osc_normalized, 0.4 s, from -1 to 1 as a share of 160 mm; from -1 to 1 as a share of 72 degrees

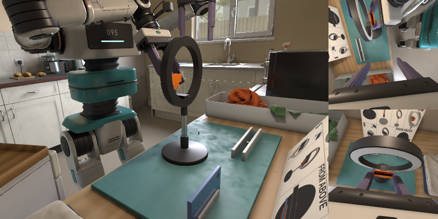R 465 2 1065, 50 7 -87, 14 -99 0, 59. L 409 184 1194, 0 0 -100, -99 -15 0, 100. Base. Camera 874 -452 1161, -68 67 -29, 71 70 -4

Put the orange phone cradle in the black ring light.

[0.001, 0.001, -0.024, 0.000, 0.000, 0.000, 0.23, 0.000, 0.000, 0.000, 0.000, 0.000, 0.000, -0.56, 0.000, 0.000, 0.000]
